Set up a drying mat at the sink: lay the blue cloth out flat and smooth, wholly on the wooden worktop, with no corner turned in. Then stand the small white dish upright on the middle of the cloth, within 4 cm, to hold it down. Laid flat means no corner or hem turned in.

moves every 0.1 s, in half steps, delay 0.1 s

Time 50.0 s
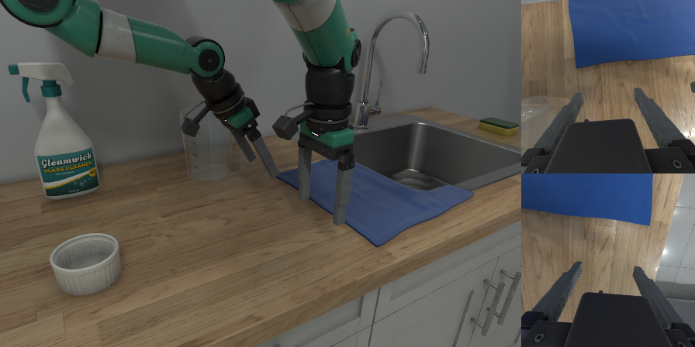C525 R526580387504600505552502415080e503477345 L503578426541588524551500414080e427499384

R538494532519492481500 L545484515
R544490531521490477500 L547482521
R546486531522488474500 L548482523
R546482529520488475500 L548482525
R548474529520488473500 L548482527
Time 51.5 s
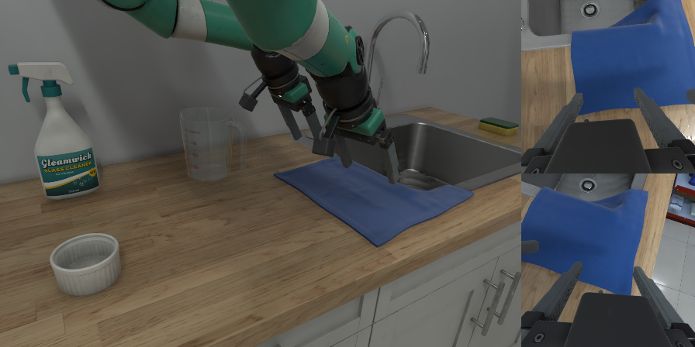C525 R549569401540582540570500429080e496489331 L527569437541588524551500414080e451494396

R500506500e500506500 L500506500
R500518500e500518500 L500518500e500518500
R500536500e502534500 L500536500e500534500
R500552500e502542504 L498552500e502544502
R500560500e505544508 L498558500e502548502
R500556500e504544506 L500556500e502548502
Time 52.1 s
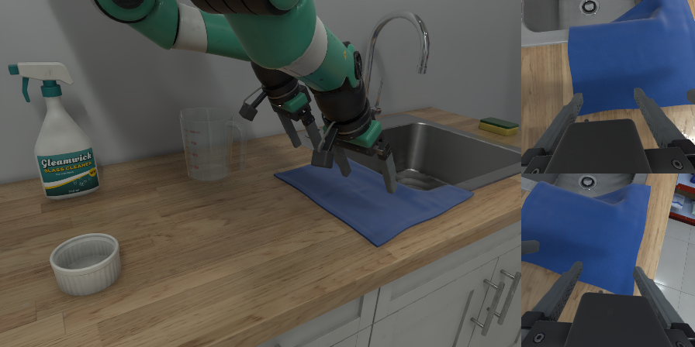C525 R549575401540582540570500429080e497494331 L527575437541588524551500414080e451499396

R500550500e502546502 L502550500e502548500
R500548500e500548500 L500548500e500548500
R500542500e498552496 L500542500e498550498
R500528500e495548490 L500528500e494544496
hold
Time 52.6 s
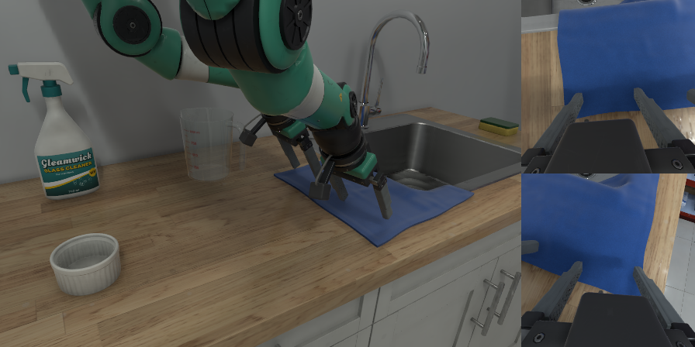C525 R549587401540582540570500429080e497505332 L527588437541588524551500414080e451510396

L500502500
hold
hold
hold
R500502500 L500502500
R498508500 L500508500
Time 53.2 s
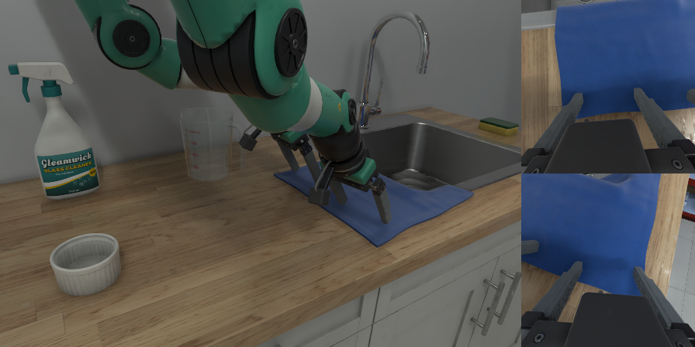C525 R549588401540582540570500429080e496508330 L527589437541588524551500414080e451513396

R498516500 L498514500
R498522498 L498518498
R498520500 L498518498
R500516498 L498514498
R498512500 L498510500
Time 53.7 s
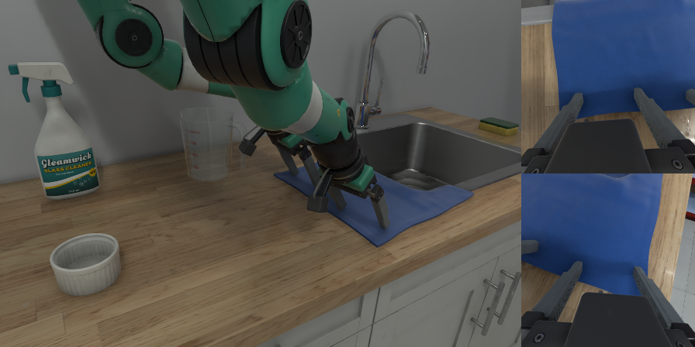C525 R548592401540582540570500429080e498506333 L527592437541588524551500414080e452513397

R500510500 L500508500
L500508500
hold
R498506494
R498504494 L498504500
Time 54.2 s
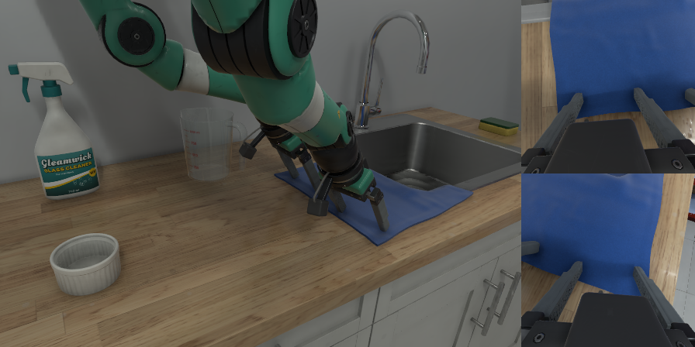C525 R549593401541582540570500429080e499505335 L527593437542588524551500414080e452513397

R498502496
hold
hold
R496504494 L496504498
R491504493 L492504497
R487506489 L487504493
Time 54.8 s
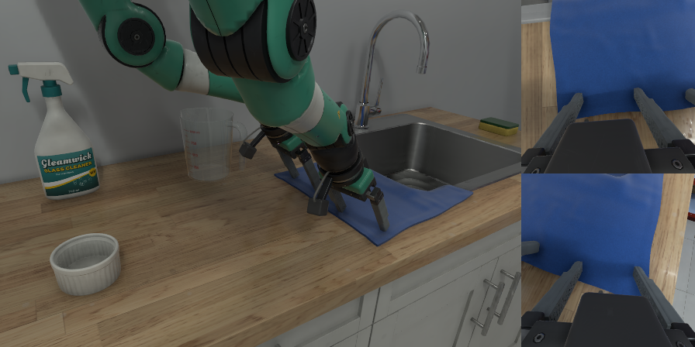C525 R549593401541582540570500429080e498506334 L527593437542588524551500414080e452513397

R483506487 L481504489
R481506485 L479506487
R477506485 L477506485
R477506483 L477506485
R475506484 L475506486
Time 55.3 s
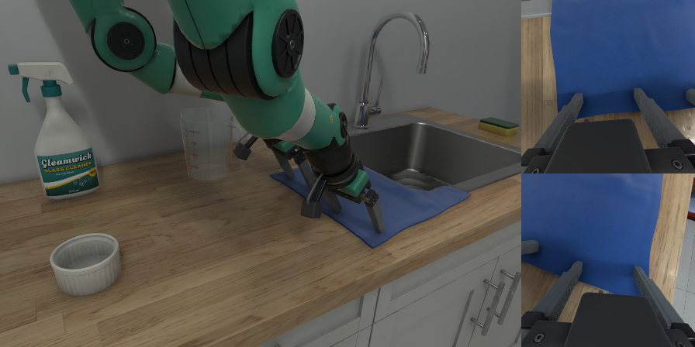C525 R546593399541582540570500429080e495509330 L524593435542587525551500414080e448514395

R475506482 L475506486
R475506484 L473506484
R475506482 L473506484
R475506482 L473506484
R473506482 L473508484
